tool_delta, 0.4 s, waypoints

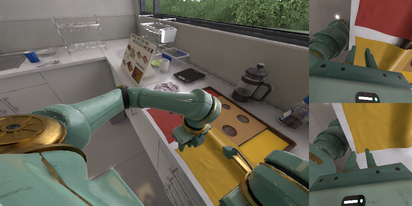R 204 408 43, 0 100 0, 90 0 44, 28. L 117 409 208, 0 100 0, 90 0 44, 28. Base. Head 40 42. Camera 464, 0 67 74, 100 0 0

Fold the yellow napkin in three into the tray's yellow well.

R499500505500500500500 L500500505500500500500 B500501500
